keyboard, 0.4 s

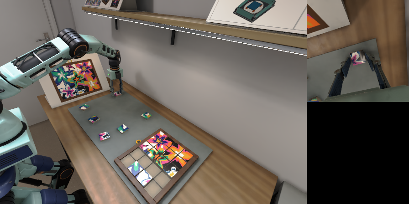R -242 564 951, 0 100 0, 74 0 68, 58. Base. Camera 598, 3 56 83, 100 -6 0

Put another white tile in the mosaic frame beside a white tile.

> x18
